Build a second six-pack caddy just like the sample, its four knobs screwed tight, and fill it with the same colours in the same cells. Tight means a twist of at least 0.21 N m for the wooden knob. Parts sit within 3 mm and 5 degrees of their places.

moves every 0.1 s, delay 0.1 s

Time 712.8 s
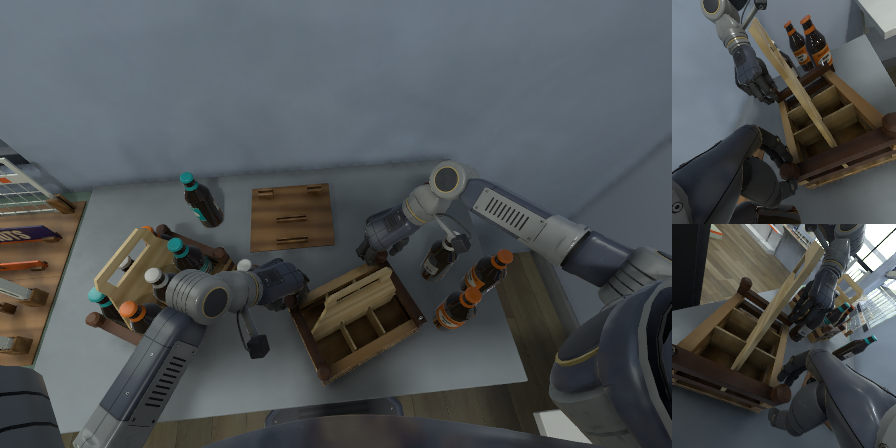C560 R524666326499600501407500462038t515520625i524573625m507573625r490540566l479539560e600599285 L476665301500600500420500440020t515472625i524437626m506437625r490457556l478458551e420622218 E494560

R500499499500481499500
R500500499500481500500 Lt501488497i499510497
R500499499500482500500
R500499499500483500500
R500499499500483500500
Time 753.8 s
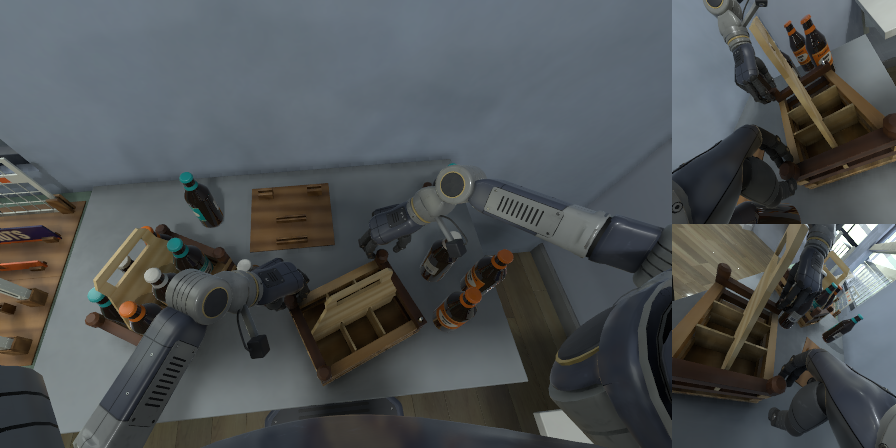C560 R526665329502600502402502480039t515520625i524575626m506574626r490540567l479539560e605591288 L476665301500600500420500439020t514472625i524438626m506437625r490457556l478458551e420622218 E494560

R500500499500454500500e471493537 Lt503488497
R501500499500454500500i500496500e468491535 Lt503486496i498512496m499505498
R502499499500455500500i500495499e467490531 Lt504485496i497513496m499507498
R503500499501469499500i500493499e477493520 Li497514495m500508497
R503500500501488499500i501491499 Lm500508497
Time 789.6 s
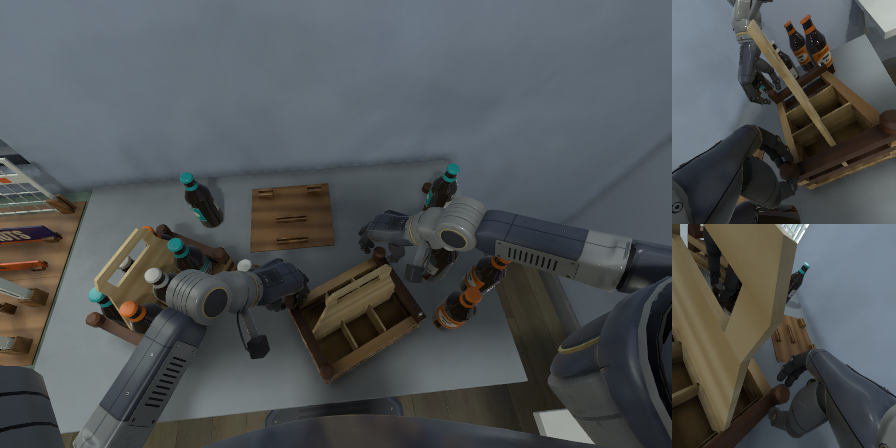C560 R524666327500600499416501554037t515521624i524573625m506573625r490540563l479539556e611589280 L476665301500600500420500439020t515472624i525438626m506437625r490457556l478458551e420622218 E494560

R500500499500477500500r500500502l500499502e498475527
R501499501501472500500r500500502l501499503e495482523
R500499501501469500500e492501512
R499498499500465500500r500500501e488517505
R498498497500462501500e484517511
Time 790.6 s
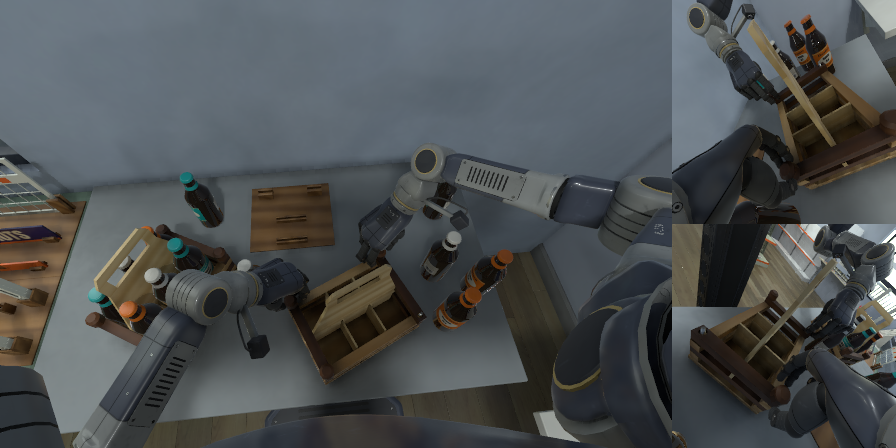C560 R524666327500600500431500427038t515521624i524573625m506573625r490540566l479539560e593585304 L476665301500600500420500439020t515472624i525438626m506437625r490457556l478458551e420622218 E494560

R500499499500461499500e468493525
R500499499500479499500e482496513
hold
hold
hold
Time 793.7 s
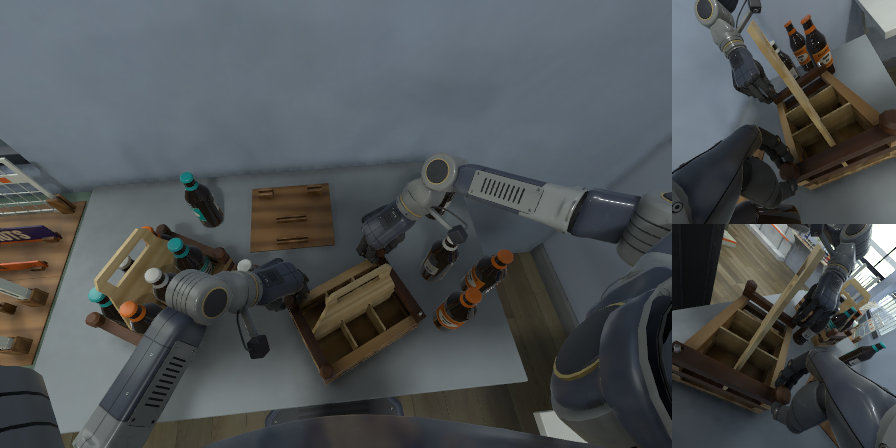C560 R524665327500600500406500467019t515528624i524561625m506563625r490541557l479540552e603587294 L476665301500600500420500439020t515472624i525438626m506438625r490457556l478458551e420622218 E494560

R500500499500515500500t501514496m500491496r499501499l500501500
R500500499500515499500t501516496i499493498m500490496e508496493
R500499499500515499500t501515496i499494498r499501499e508494494
R501499499501515500500t501513496i499495498m499491496e508496493
R501499499501516500500e507496492
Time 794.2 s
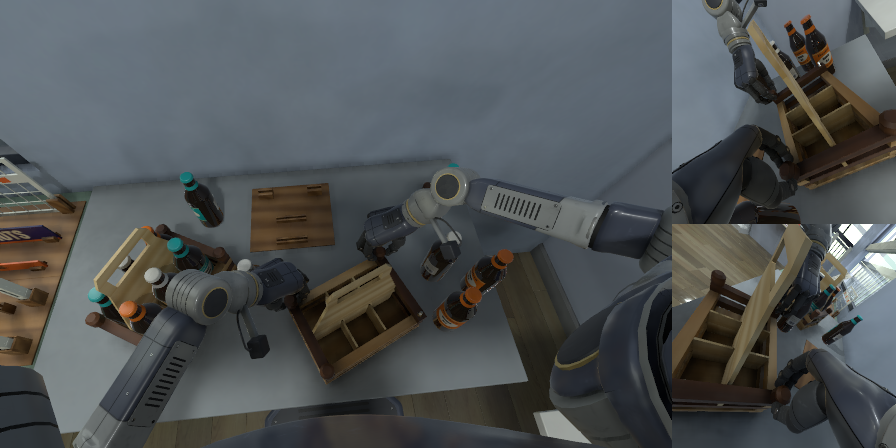C560 R523665327501600499400501495019t515528624i524561625m507563625r490543556l478541551e607586289 L476665301500600500420500439020t515472624i525438626m506437625r490457556l478458551e420623218 E494560

R501500499500516500500t501514496i499494498m499490496e505496494
R501500499500515500500 Lt502487497i497511496m500504498
R500500499500515499500 Lt502485496i497512496m500505498
R500500500500515499500t502516495i498493498m500489495 Lt502483496i497513496m500506498
R500500500500515500500i498494498m500489496
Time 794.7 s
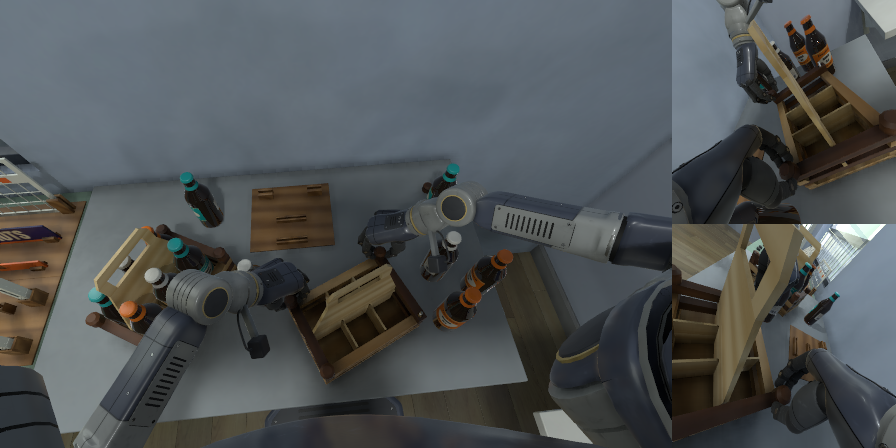C560 R523666327500600499402501522019t515529624i524561625m506563625r489543556l478541551e609584287 L476665301500600500420500439020t515472624i524437626m506437625r490457556l478458551e420622218 E494560

R500499499500515500500i498493498 Lm500506497
R500499498500515500500t501518494i499492497m499488495 Lm500507497
R500499499500515500500t500513496i499494498m499490496l500501499
R500499499500513500500t500512497i499495498m500491496
R500499499501507499500i499496499 Lt502486496i498513496m500505498
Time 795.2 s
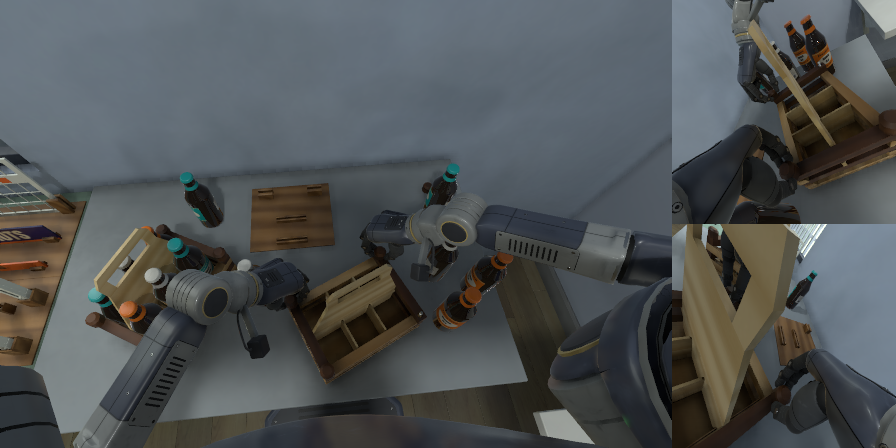C560 R523666327500600499412500548018t515529624i524561625m506563625r489543556l478542551e611588281 L476665301500600500420500439019t515471625i524437626m506437625r490457556l478458551e420623218 E494560

Lt502484495i498514495m500506497
R501499499500501500500e501497503
Re501497503
Rt501514496i499494498m499490496
Rt501516495i499493498m499488495
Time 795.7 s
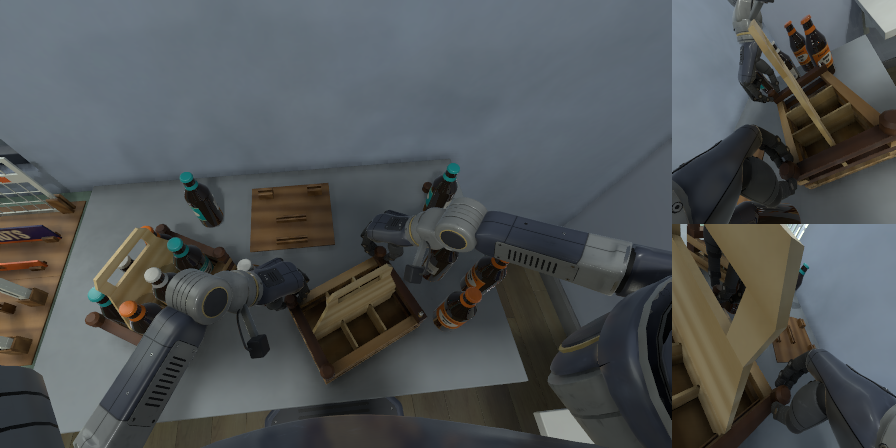C560 R524665327500600499416500554019t515529624i524562625m507564625r489543556l478542550e611590278 L476665301501600500420500439019t515471625i525438626m506437625r490457556l478458551e420623218 E494560

Rt501510498i499496499m499493498
Rt500502500i500499500m500499500
Rt500499500i500502500m500501500
R500500500t500497500i500503500m501502500
Rt500496500i500504500m500503500
Rt500494500i500508500m500507500r500499502l500499501
Ri500508500m500507500l501498503 Lt502488497i497511496m500504499
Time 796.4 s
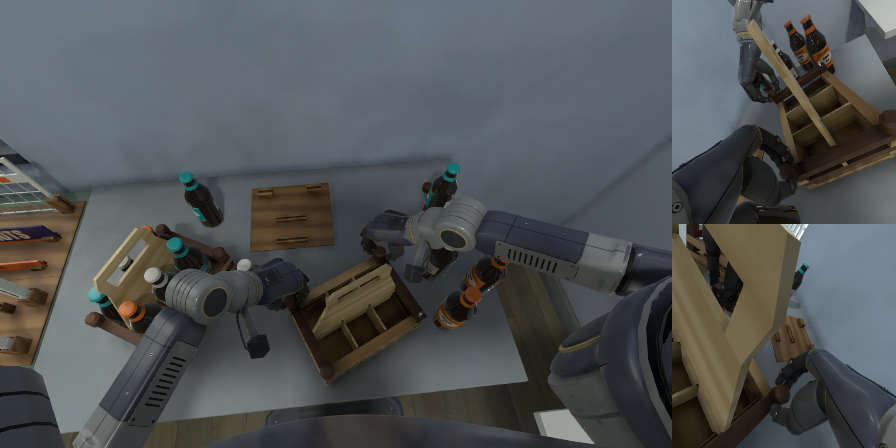C560 R524665328500600499416500554029t515524624i524567625m507568626r490542556l478542551e610590278 L476665301500600500420500439019t515472625i525438626m506438625r490457556l478458551e420622218 E494560

Rm500505500r500500505l501498506 Lt502489497m500503499
Rr500499504l501499503 Li498510497
Rr500499506l501498503
R499499498500495500500r500499505l501498503
R500500498500483500500r500499504e500480521
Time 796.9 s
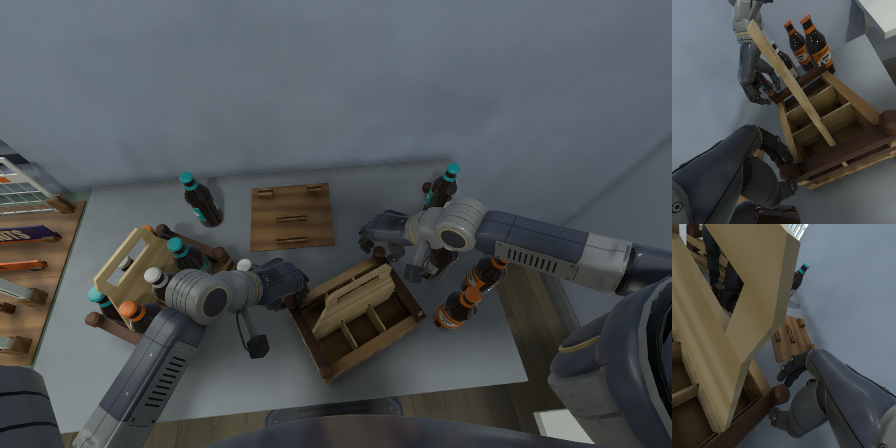C560 R523665328500600499416500554037t515521624i524573625m507573626r490541563l479539556e610590278 L476665301500600500420500439020t515472625i525438626m506437625r490457556l478458551e420622218 E494560

R500500499500474499500r500500502e497479525
R500500500500470500500l500500501e493488522
R499499499500466500500
R499498499500463500500l500501501
R498498498500459501500
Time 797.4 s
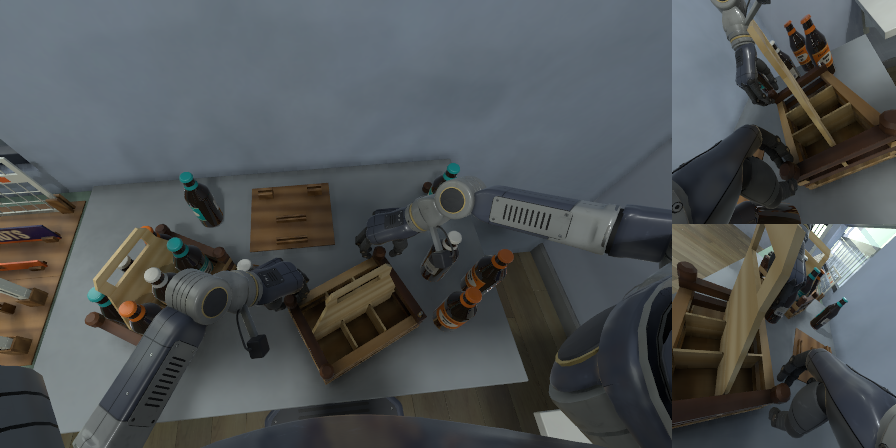C560 R524665328502600500400502503037t515521624i524573625m507573626r490540566l479538559e608583289 L476665301500600500420500439020t515472625i525438626m506437625r490457556l478458551e420623218 E494560

R499499498500456501500e475504527
R499499499500454500500e470498533
R500500499500454500500e467496534
R500500499500454500500e464494533
R500499499500455500500e463493530
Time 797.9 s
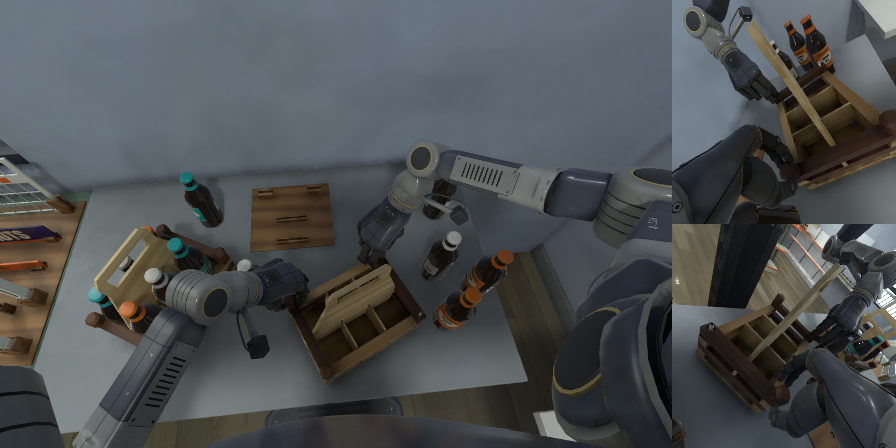C560 R524666327500600500431500427037t515521624i524573625m507573626r490541566l479539559e595585303 L476665301500600500420500439020t515472625i525438626m506437625r490457556l478458551e420622218 E494560

R500499499500470500500e474495519
R500500499500488499500
hold
hold
R500499499t500502500i500498500m499497499
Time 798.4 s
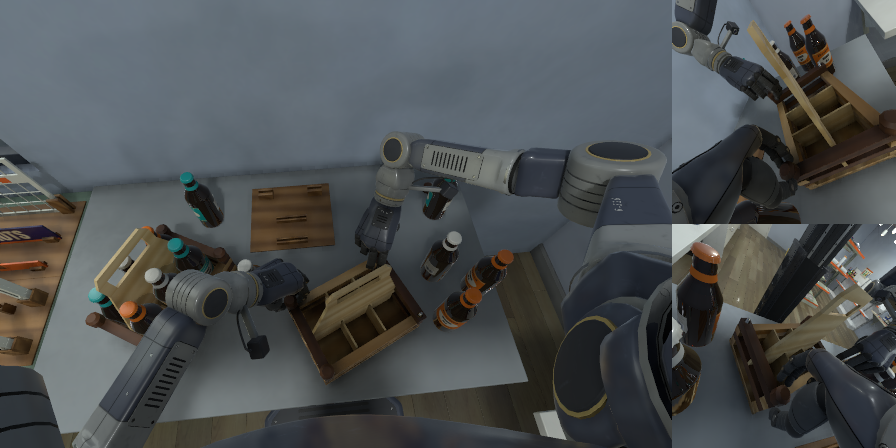C560 R524666327501600500462500407037t515521624i524573625m507573626r490541566l479539559e584583312 L476665301500600500420500439020t515472625i525438626m506437625r490457556l478458551e420622218 E494560

Rt500504500i500496500m499494499
Ri500496500m500495500
Rt500504500i500496500m500496500
Rt500503500i500496500m500496500
Rt500503500i500496500m500495500
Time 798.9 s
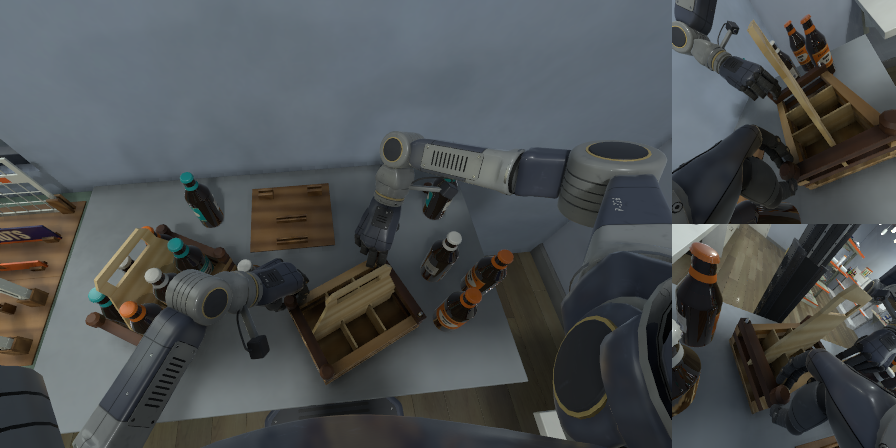C560 R524665327501600500462500408026t515526624i524567625m506566625r490541566l479539559e584583312 L476665301500600500420500439020t515473625i525438626m506437625r490457556l478458551e420622218 E494560

Rt500503500i500496500m500496500
Rt500499500i500495500m500498500
R500500498500501500500i500495500m500501500
R500500498500506500500t500501500i499500500m500499500
R501500499501511500500t501509498i499498499m500496498
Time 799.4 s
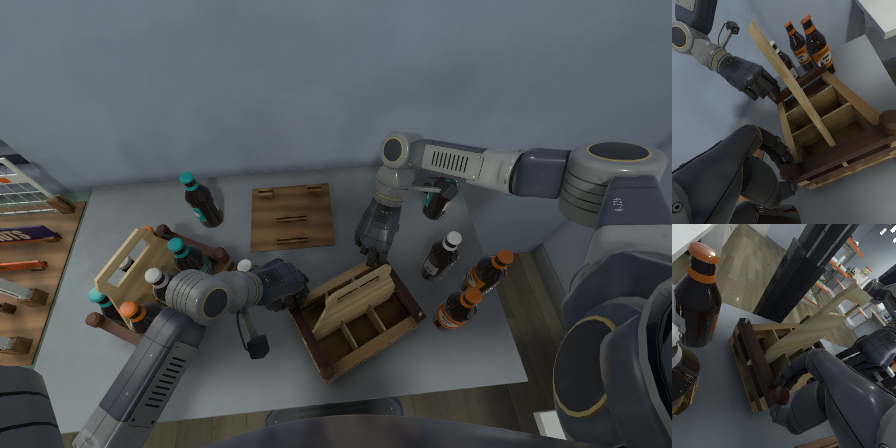C560 R524666327501600500458500409024t515525624i524562626m506565625r490541566l479539559e585583311 L476665301500600500420500439020t515472625i525438626m506437625r490457556l478458551e420622218 E494560

R501500499501514500500t502516496i499495498m500493497r500500497l500500498
R500499499500515501500t501513497l501500497
R500499499500516501500t501514496i499494498m499492497r500500497
R499499499500516500500r500500497l501501497e511500492
R499499499500515500500t502513497
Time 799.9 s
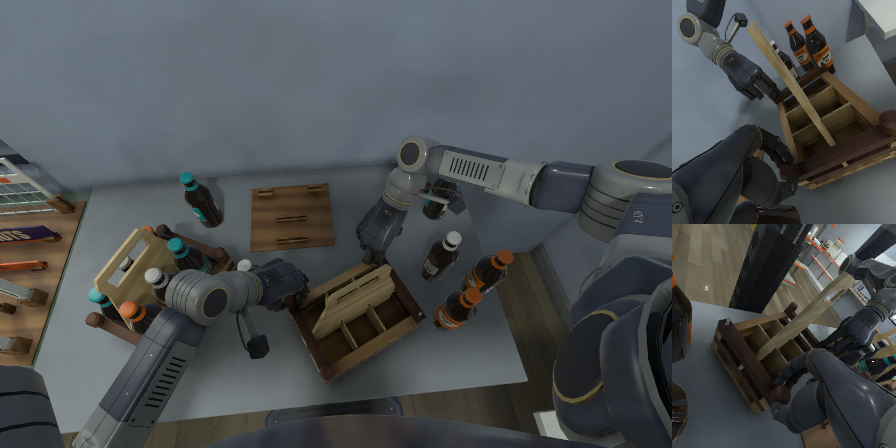C560 R524666327500600500436500423019t515528624i524562625m506564625r490540563l479539556e591585306 L476665301500600500420500439020t515473625i525438626m506437625r490457556l478458551e420622218 E494560

R500499499500515500500r500500497l500500498
R500500499500515500500r500501497l500500498
R500500499500515500500
R500499499500515500500r500501497l500501498
R500499499501515500500e511499491
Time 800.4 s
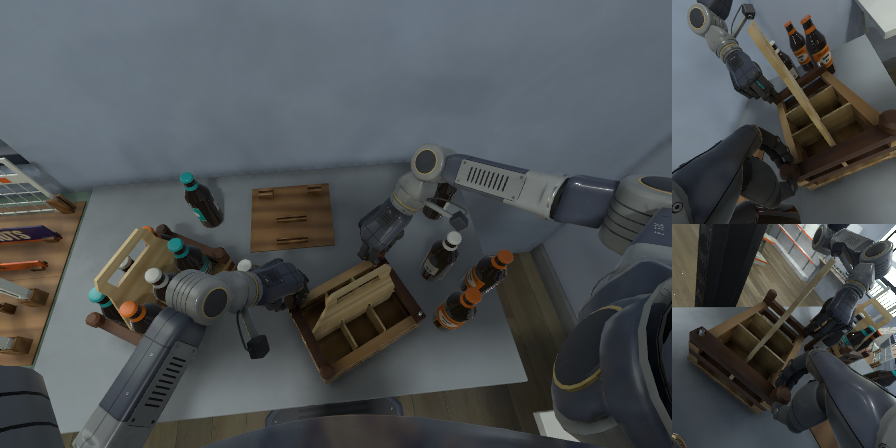C560 R524666327501600499416500446019t515529624i524562625m506564625r490541558l479540553e598586300 L476665301500600500420500439020t515473625i524438626m506438625r490457556l478458551e420622218 E494560

R500499499501515500500e511498491
R500499499500515500500r500501499l500501499e510500490
R500499499500516500500e509501489
R500500499500516500500e509500489
R501500499500515500500e508499490
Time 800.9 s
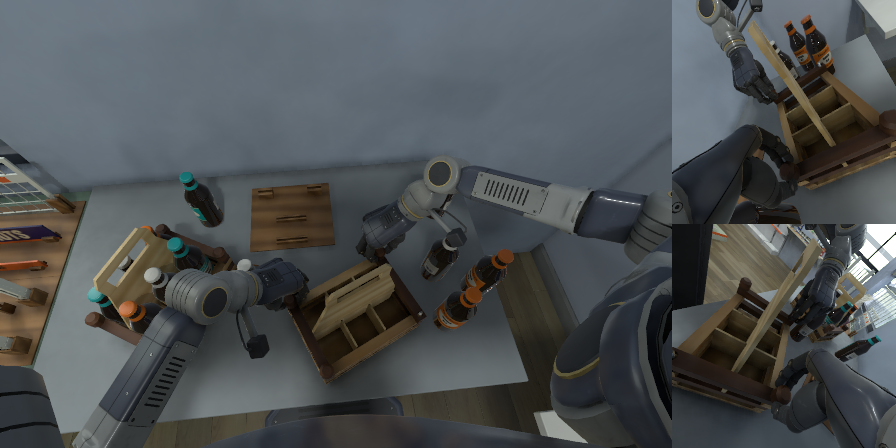C560 R523665327501600499404501473019t515529624i524562625m506564625r490542556l478541551e603585294 L476665301500600500420500439020t515473625i524438626m506438625r490457556l478458551e420622218 E494560

R501499499500515500500e508498491
R500499499500515500500t502514496m500492497r500501499
R500499499501515500500t502516495i499493498m500491496
R501499499501515500500t502515496m500491497
R500499499500515500500t502512497i499495499m500492498
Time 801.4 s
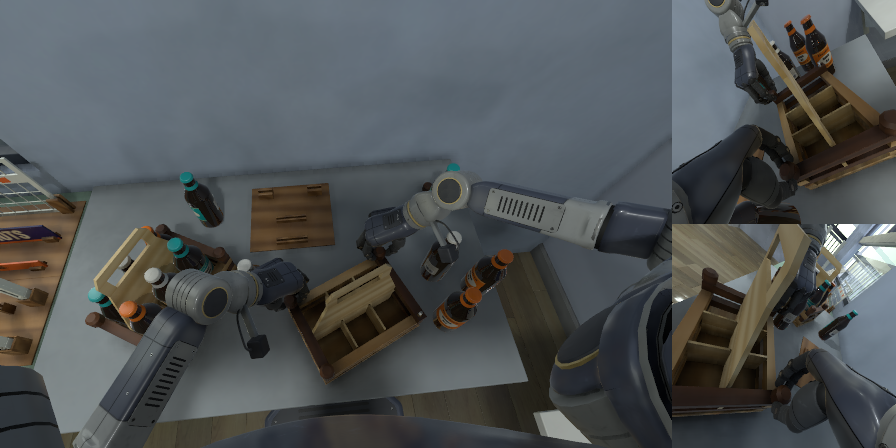C560 R524665327500600500400500502019t514529624i524562625m506564625r490543556l478541551e608584289 L476665301500600500420500439020t515473625i525438626m506437625r490457556l478458551e420622218 E494560

R500499499500515500500t502513496i499494498m500491497e505493498
R501499500500516500500
R501500499500516500500t503516496i498493498m499490496
R501499499500515499500t503518495i498492498m499489496 Lt502486496i498511496m500504498
R501499499500515499500t503519494i498492497m499488495 Lt502485496i497512496m500505498
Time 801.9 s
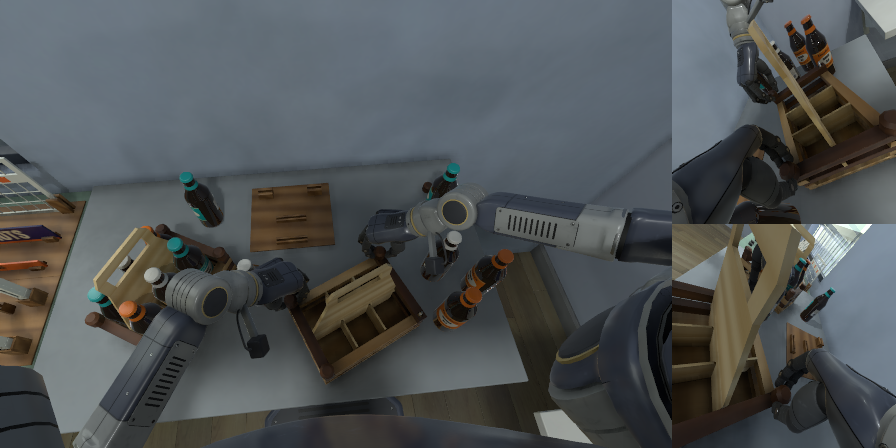C560 R524665327500600499405501530019t514529624i524562625m506564625r490543556l478541551e610581288 L476665301500600500420500439020t515472624i525438626m506437625r490457556l478458551e420623218 E494560

R500500499500515500500t503518494 Lt502483496m500506498
R500500499500515500500
R500499499500515500500
R500499499501511500500 Lt503486496
Lt502488497i498512496m500505498
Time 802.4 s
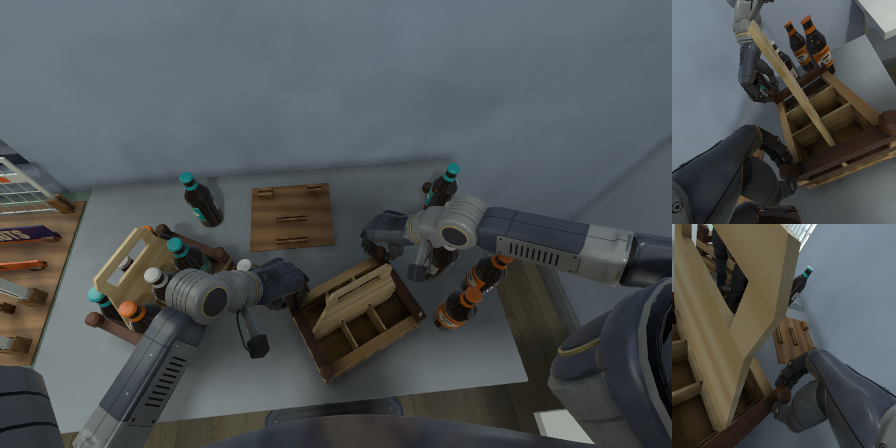C560 R523665327500600499415500553018t514529624i524561625m506564625r490543556l478541551e611589279 L476664301500600500420500439020t515471625i524437626m506437625r490457556l478458551e420623218 E494560

R500499499500501499500 Li498511496
Lt502487497i498512496
Lt503485495i498513495m500506497
Rt504516495i499493498m500490496 Lt503484495m500507497
Rt502507498i500497499m500496498
Rt500499500i500501500m500501500
Rt500498500i500502500m500502500
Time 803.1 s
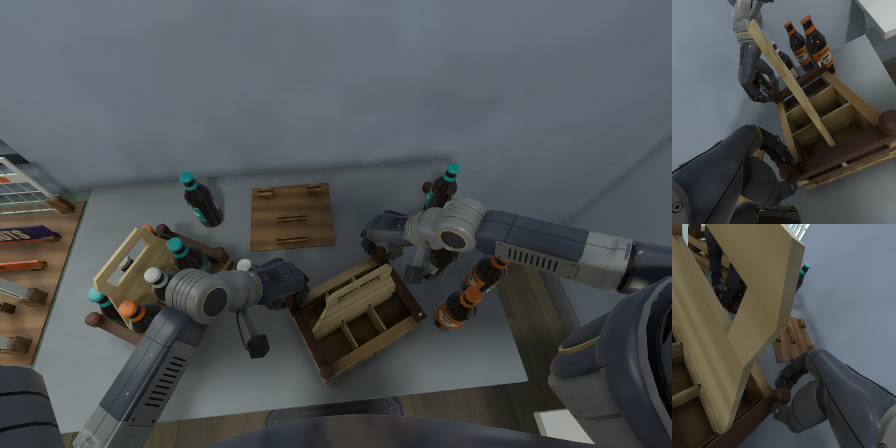C560 R523665327500600499416501554020t514528624i524562625m506565625r490543556l478541551e611589279 L476665301500600500420500439019t515472624i524437625m506437625r490457556l478458551e420623218 E494560

Rt500497500i499503500m500503500
Rt500496500i500504500m500503500 Lt502486496i498512496m500505498
Rt500494500i500508500m500507500r500498504l500500502 Lt502489498i498510497m500504499
Rt501495500i500508500l500499503
Rm500504500r500498507l501498506 Lt502489497
Rm500501500
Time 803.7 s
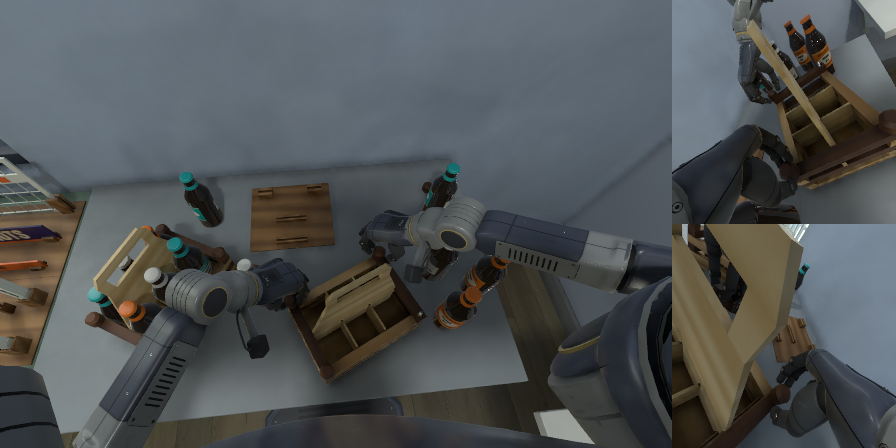C560 R524665327500600499416501554036t514522624i524572625m506573625r490541559l478541553e611589279 L476665301500600500420500439020t515472625i524437626m506437625r490457556l478458551e420623218 E494560

R499499499500499500500r500500504l500500503
R499500499500490500500r500500502l500500502
R500500499500479500500r500500502l500500502e498472528
R501500500500473500500e495478525
R500499500500470500500r500500501e493496515
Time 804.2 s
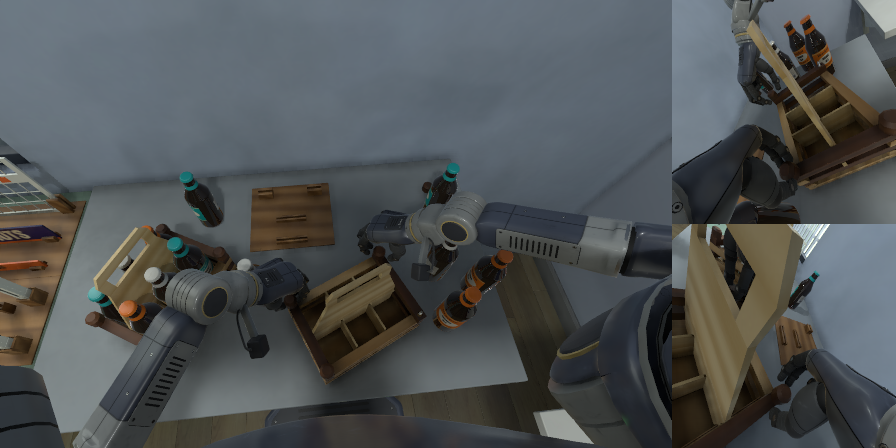C560 R524666327501600499406501535038t514521624i524574625m506574625r490541565l479540559e610581288 L476665301500600500420500439020t515472625i524437626m506437625r490457556l478458551e420623218 E494560

R499499499500466500500e490516505
R499499497500462501500
R499499498500458501500t501500501
R499499499500456500500e474502530
R499499499500454500500e469496534
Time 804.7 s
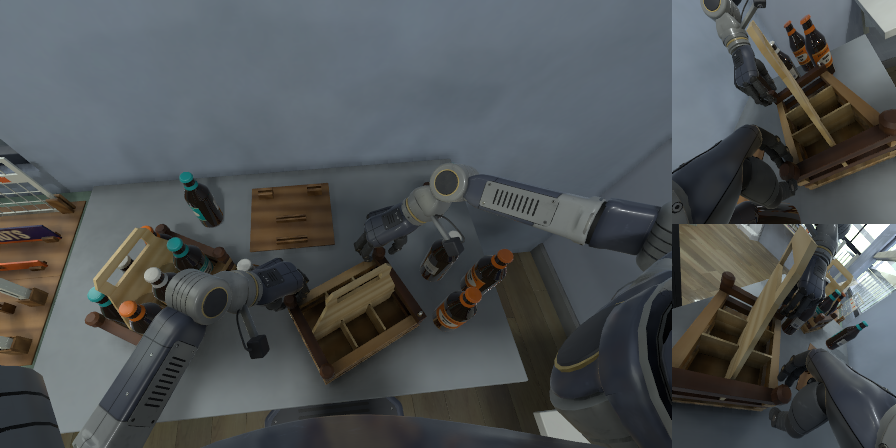C560 R524665327501600500403501474038t515521624i524574625m506574625r490541566l479540559e604586293 L476665301500600500420500439020t515473625i524438626m506438625r490457556l478458551e420622218 E494560

R500499500500454500500e466494534
R500500499500454500500e464493533
R500500498500459500500e466493528
R500499498500476500500e479496515
R500499499501492499500
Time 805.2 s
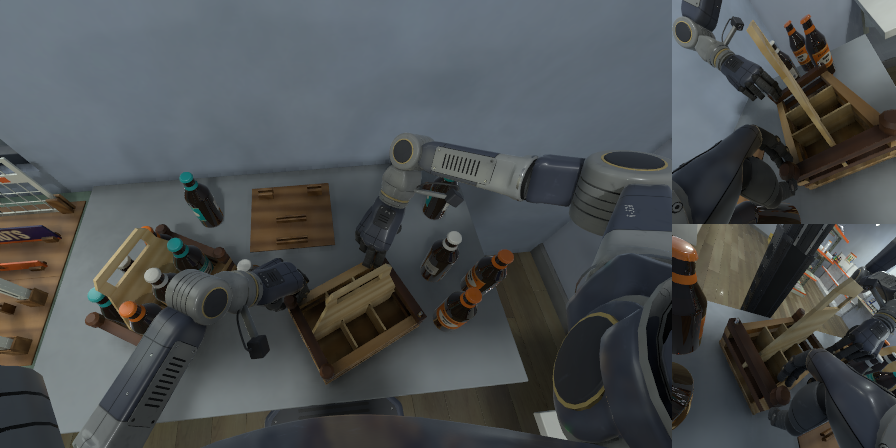C560 R524665327500600500459500409038t515521625i524574625m506574625r490541566l479540559e585583311 L476665300500600500420500439020t515473624i524438626m506438625r490457556l478458551e420622218 E494560

hold
R501500499500500500500
hold
hold
R498499499t500506500i500496501m500495500
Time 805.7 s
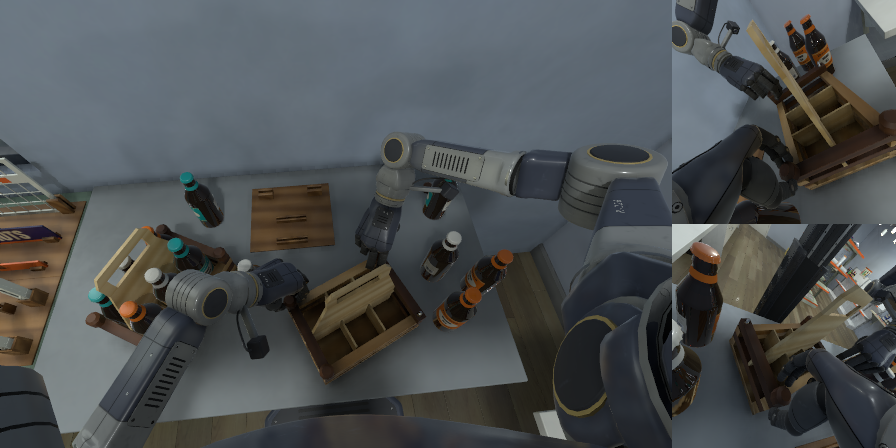C560 R524666327500600500462500408038t515521625i524574625m506574625r490541566l479540559e585583311 L476665301500600500420500439020t515473625i524438626m506438625r490457556l478458551e420622218 E494560

R497499500
Rt500506500i500496500m500495500
R499500499t500505500i500494500m500495500
Rt499500500i500494500m500495500
Ri500495500m500495500
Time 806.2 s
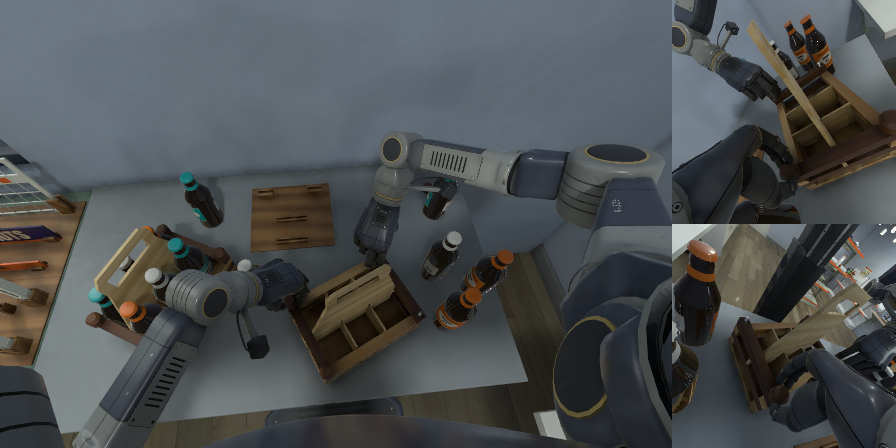C560 R523666328501600500461500408027t516526625i524568626m506567625r490541566l479540559e584583312 L476665301500600500420500439020t515473625i524438626m506438625r490457556l478458551e420622218 E494560

Ri500494500m500495500
Ri500494500m500495500
R500499499t500503499i500498499m500499499
R500499500500501500500t501512497i499496498m500497498
R500499500500507500500t502520495i499493497m500494497r500500497l500500498
R500499499501513500500t502524493i498489497m500490496
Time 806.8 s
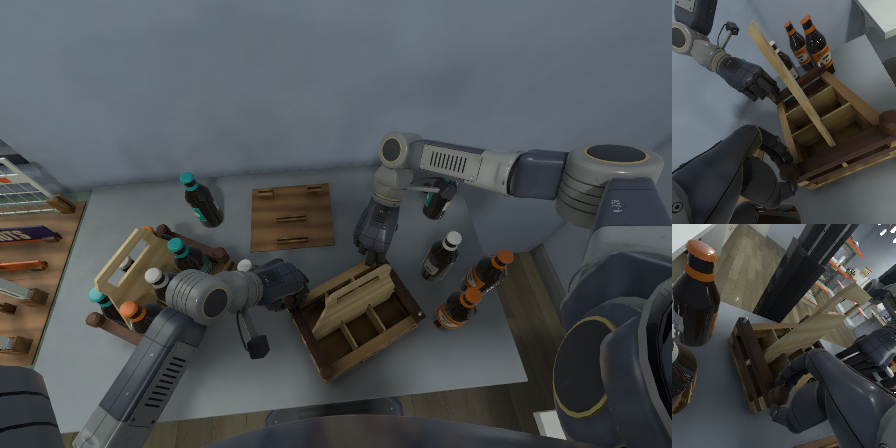C560 R523666328501600500461500408022t515526625i524563626m506562625r490541566l479540559e584583312 L476665301500600500420500439020t515473625i524438626m506438625r490457556l478458551e420622218 E494560

R500499498501515500500i498489496r500500497l501500497
R500499498500515500500i498489496m499489495r500500497
R500499499500515500500t505523493m499488495l501501498e511501492
R499499500500515500500r500500497l500500498e511500493
R499498500500511500500e508500494 Lt501487497i499508497m499504498
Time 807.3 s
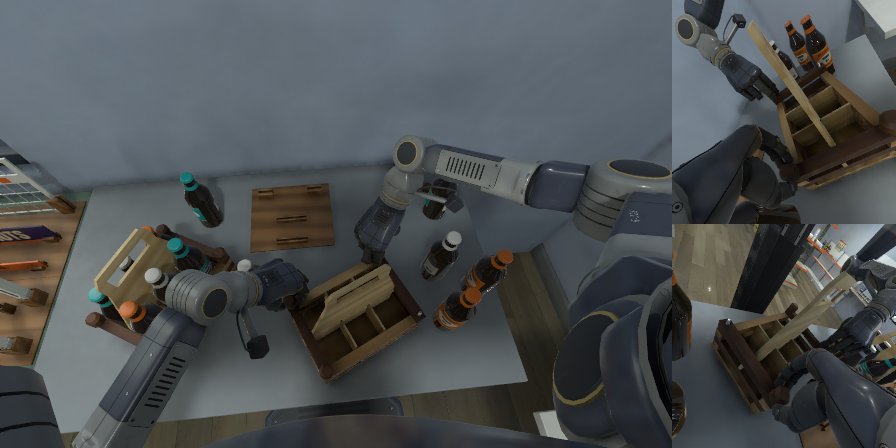C560 R523666327501600500438501421019t512528624i524561625m507563625r490541561l479540555e590585307 L476665301500600500420500439020t515473625i524438625m506438625r490457556l478458551e420622218 E494560

R500498499500507500500t507523493r500501497l500500498
R500499499500506500500
R500500498500505500500
R500499498500505500500t509523493r499501498l500501498
R500499498500505500500
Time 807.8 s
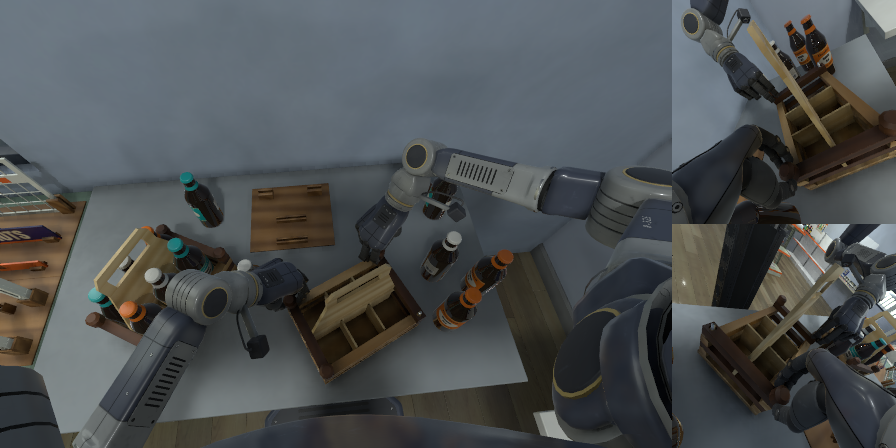C560 R523665328501600500427501431019t512528624i524560625m507563625r490541558l479540553e594585304 L476665301500600500420500439020t514473624i524438625m505438625r490457556l478458551e420622218 E494560

R500499498500506500500
R500499499500506500500
R500499499500505500500
R500499499500505500500
R500499499500506500500
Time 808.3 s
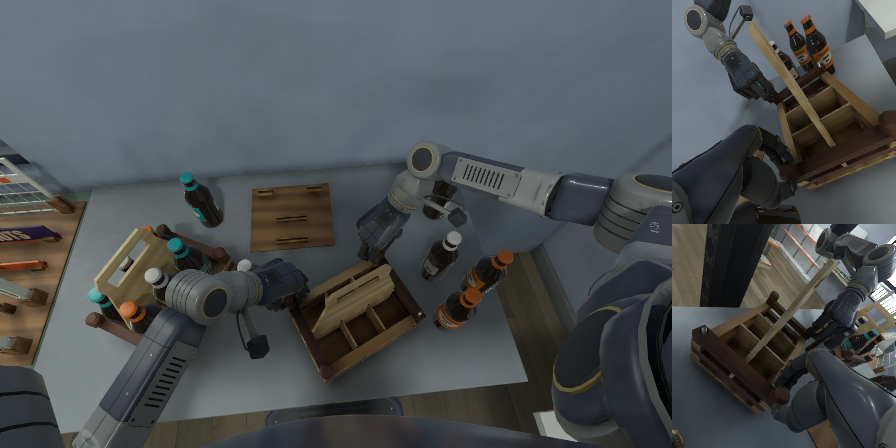C560 R523665328501600500421500439019t514528624i524560625m507562625r490542556l478541551e596586302 L476665301500600500420500439020t514473624i524438625m505438625r490457556l478458551e420622218 E494560

R500499499501506500500
R500499499500498500500 L500500499
Rt509523492r500501499l500501500
R499499499500499500500
hold
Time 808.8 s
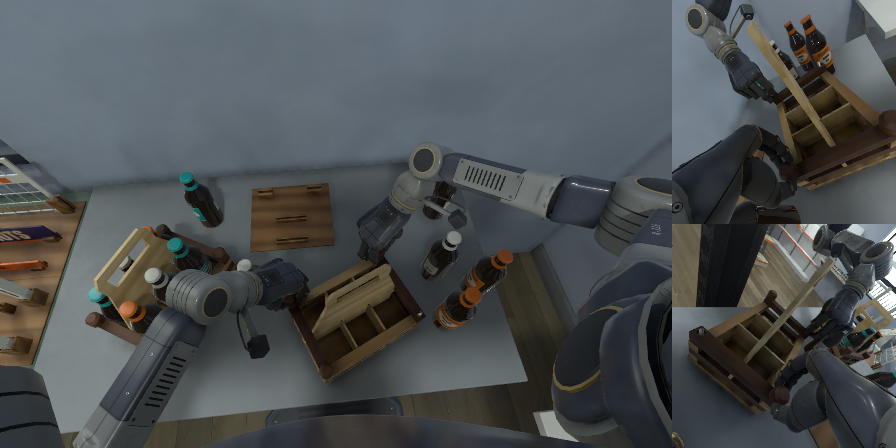C560 R523666328501600499420500440019t515528625i524561625m507562625r490542556l478541551e596587301 L476665301500600500420500439020t514473624i524438625m505438625r490457556l478458551e420622218 E494560

hold
Rt507527491i497488496m499486494
R500499499500501500500t508533487i497485495m498483492
R500499499500503500500t508534486i497485494m498482491
R500498499500505500500
R500498498500506500500i496484494m500484492
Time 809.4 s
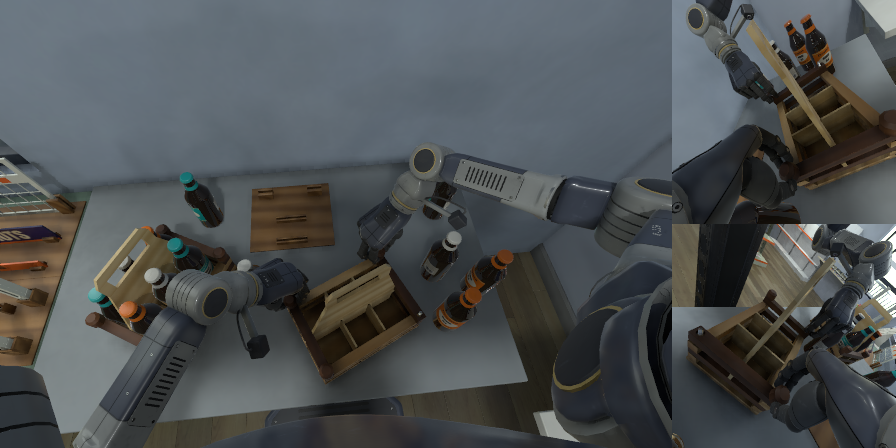C560 R523666328501600499419500442017t516528624i525561625m505561625r490543556l478542551e596587301 L476665301500600500420500439020t514473624i524438625m505438625r490457556l478458551e420622218 E494560

R499498498500506500500
R499499498500506500500t507534486
R499499499500506500500
R499499499501506499500
R499499499501507499500
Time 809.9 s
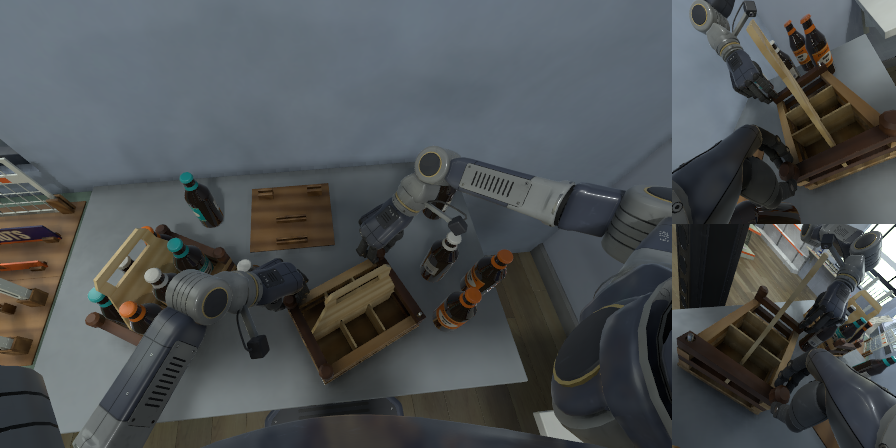C560 R523666328500600499413500451017t515529624i524561625m504561625r490543556l478542551e599588298 L476665301500600500420500439020t514473624i524438625m505438625r490457556l478458551e420622218 E494560

R500499499500507500500e504498497
R500499499500506500500
R500498499500506500500
R500498499500506500500
R499499499501506500500
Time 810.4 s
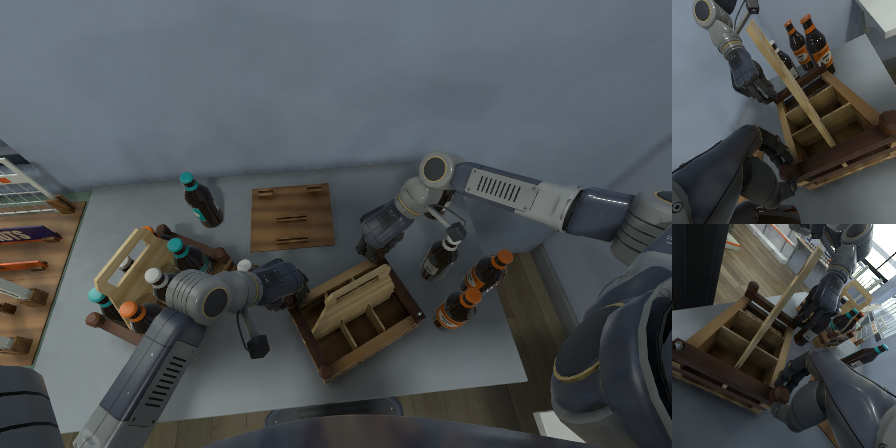C560 R523666328501600499408500460017t515529624i524561625m504561625r490543556l478542551e600587296 L476665301500600500420500439020t514473624i524438625m505438625r490457556l478458551e420622218 E494560

R499499499501507500500
R499499499500507500500
R499499499500506499500
R499498499500506499500
R500498499501506500500
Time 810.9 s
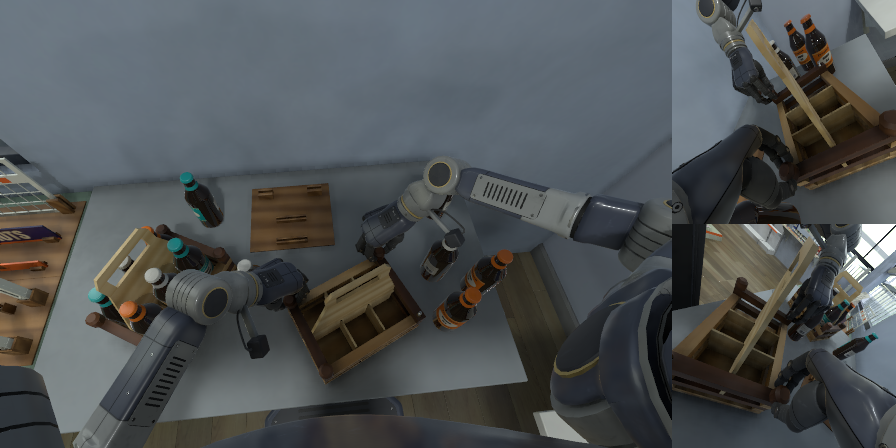C560 R523666328500600499404500471017t514528624i524560625m504561625r490543556l478542551e602588294 L475665301500600500420500439020t514473624i524438625m505438625r490457556l478458551e420622218 E494560

R500498499501506500500
R499498499500507500500
R499499499500507500500e503496499
R499499499500506500500e503496500
R500498499e502498499 Lt503485497i498509498m501504498
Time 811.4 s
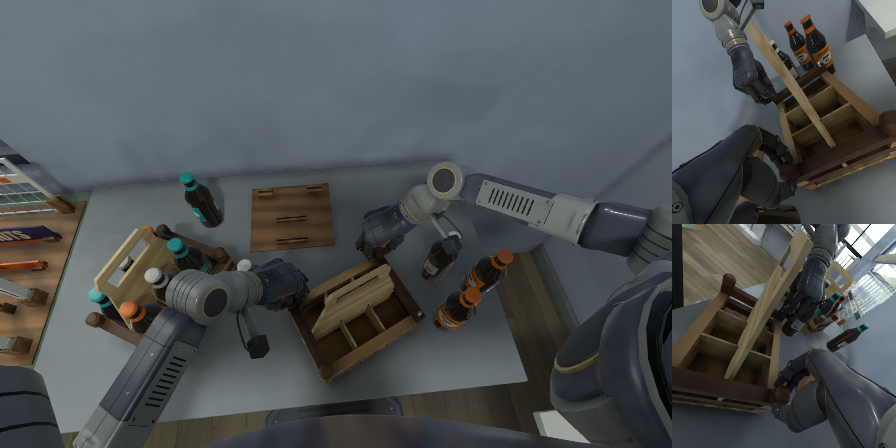C560 R523666328500600499402500483017t513529624i524560625m504561625r490543556l478542551e604587292 L475665301500600500420500439020t514473625i524438625m505438625r490457556l478458551e420623218 E494560

Lt503486497
R499498499501501499500 Lt503487497i498508498m500503498
Ri497484493
Lt503486496m500504498
Lt503484496i499509497m500505498
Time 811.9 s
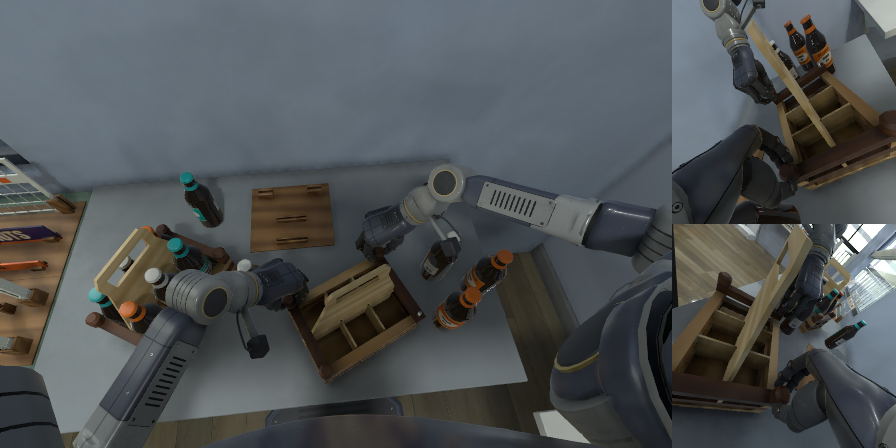C560 R523666328500600499401500484017t513528624i525560625m504561625r490543556l478542551e604587291 L476665301500600500420500439020t514473625i524439626m506438624r490457556l478458551e420622218 E494560

Lt503483495i499510496
Lt503482495m500506498
hold
R500499499500503500500 Li498510497
R500499500500505500500
R500499499500506500500t511534485i496483493m501484492 Lt503485496i498509497m500504498
R499499499500506499500 Lt503486496i498508497m500503498
R499498499500506499500 Lt503485496i498509497m500504498
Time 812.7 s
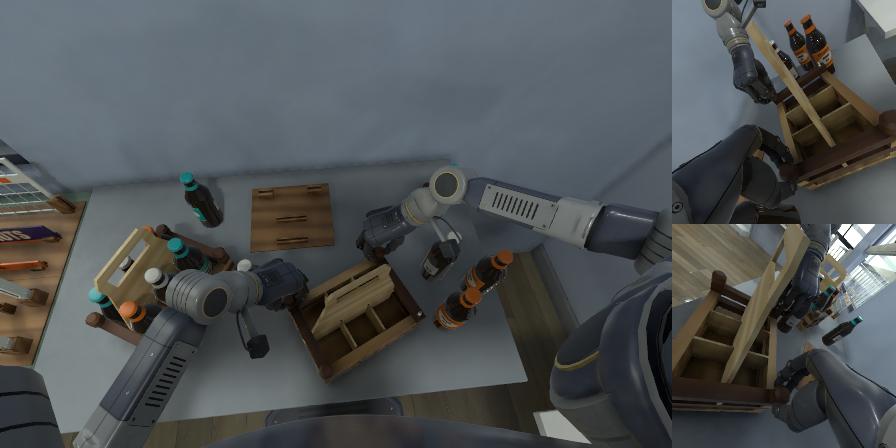C560 R523666328500600499401500490016t513529624i525560625m504561625r490543556l478542551e605587290 L476665301500600500420500439019t515473625i524439625m506438625r490457556l478458551e420622218 E494560

R500498499501506500500 Lt503483495i498510497m500505498
R500499498501506500500i495482492 Lt503482495
R499499498500506500500 Lt503485496i498509497m500504498
R499499499500506499500 Lt503487497
R499499499500506499500 Lt503485496
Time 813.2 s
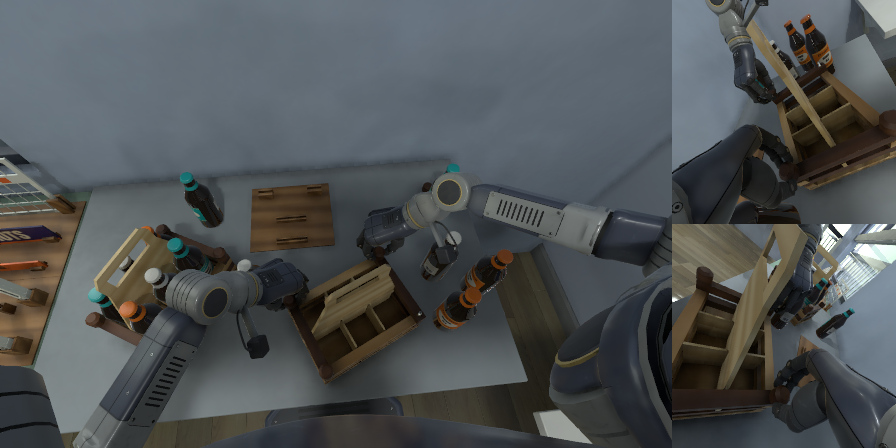C560 R523666328500600499400500501016t513529624i526560625m505561625r490543556l478542551e607587288 L475665301500600500420500439020t514473624i524438625m506438625r490457556l478458551e420622218 E494560

R500499499500506500500 Lt503483496i499510497m500505498
R500498499500506500500t513534485 Lt503484496i499509497m500504498
R499498499500506499500 Lt502487497i499508498m500503499
R499499499500506499500 Lt502486497
R499499499500507500500e502495501 Lt503484496i498509497m500504498
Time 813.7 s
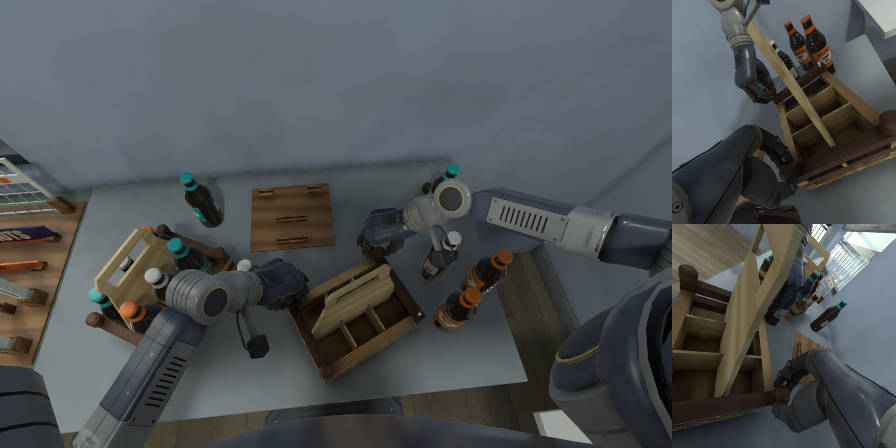C560 R523666328500600499401500511016t513529624i526559625m505561625r490543556l478542551e608586287 L475665301500600500420500439020t514473625i524438626m506438625r490457556l478458551e420622218 E494560

R499498499500507500500 Lt503482495i498510496m500505497
R499498499500506500500 Lm500506498
R499498499500506500500 Lm500505498
R499498499500505499500
R499499499500503499500t514534485i495481492
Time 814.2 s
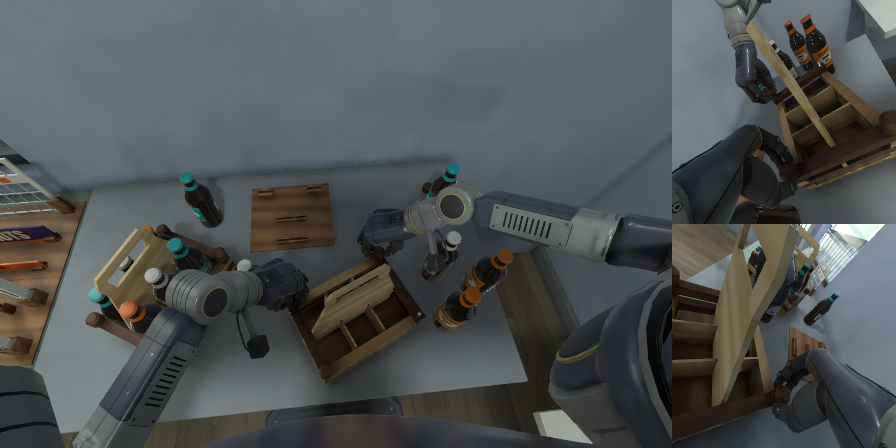C560 R523666328499600499402500520016t513529624i526560625m505561625r490543556l478542551e609585287 L475665301500600500420500439019t514473625i524439625m506439625r490457556l478458551e420622218 E494560

R499499499500503500500
hold
R499498498500502500500
R499498498500503500500
R499499499500505499500t516534485
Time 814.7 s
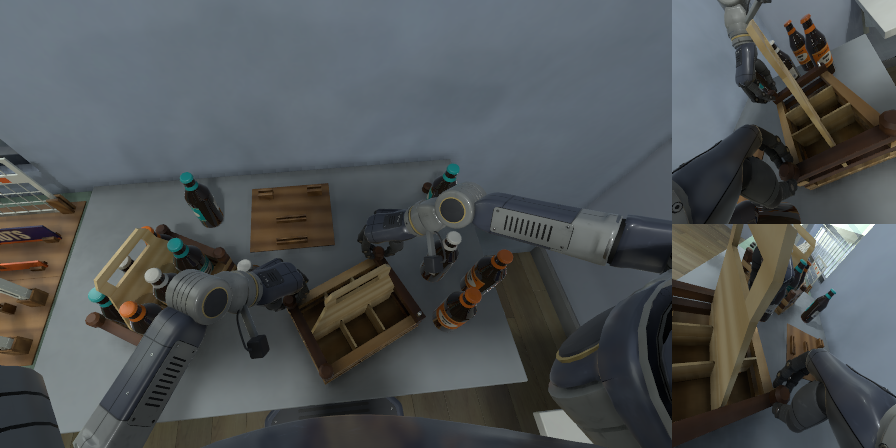C560 R523666328500600499403500524016t513529624i526559625m505561625r490543556l478542551e609585286 L475665301500600500420500439019t514473625i524439625m506439624r490457556l478458551e420622218 E494560

R499499499500505499500
R499498499500504500500
hold
hold
hold
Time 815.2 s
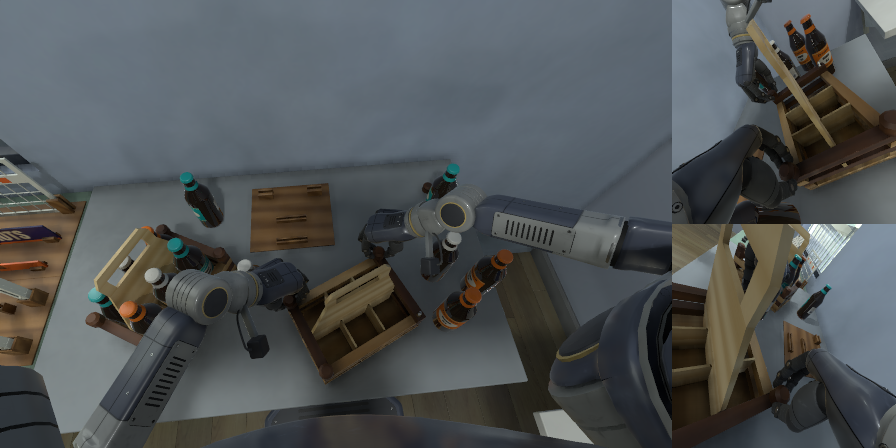C560 R523666328500600499404500529016t514529624i527559625m505561625r490543556l478542551e609585286 L475665301500600500420500439019t514473625i524439625m506439625r490457556l478458551e420622218 E494560

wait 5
Rt509518494i496490496m500491496
Rt499500500i500499500m500499500
Rt500499500i500501500m500502500
Rt500498500i500503500m500503500
Rt501498500i500504500m500504500 Lt503487497i499508498m500502499
Rt501495499i501510500m500508500r500499502l500499501
Rt502494499i499511500m501508500r500498506l501498505
